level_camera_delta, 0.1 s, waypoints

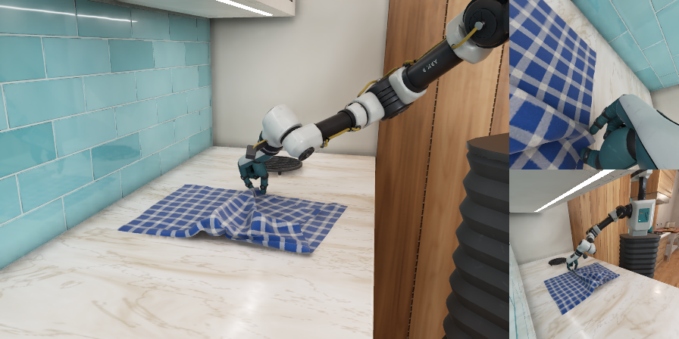R 7 358 1075, 18 96 23, -78 0 62, 11, tips 15 28 125, 15 65 126, 7 44 70, -10 41 63, -21 39 58. Camera 376, 0 27 96, 100 0 0

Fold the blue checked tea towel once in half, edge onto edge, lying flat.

R500494499501499500507t500494500i500506500m499500502r500500502l500500501
